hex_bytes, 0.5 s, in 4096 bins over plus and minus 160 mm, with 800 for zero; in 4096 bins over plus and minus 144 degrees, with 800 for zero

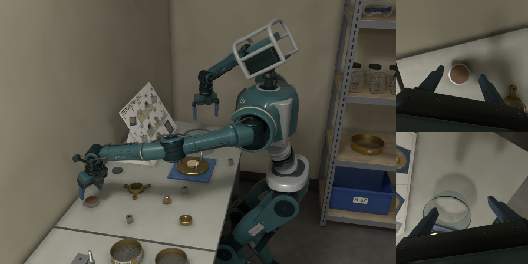R 34 849 1891, 0 100 0, 92 0 39, 110. L -439 930 1336, -26 94 22, 64 0 77, 78. Base. Camera 989, 0 45 89, 100 1 0

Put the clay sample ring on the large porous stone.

8008008008008008000007867E09018008008004AF800800800
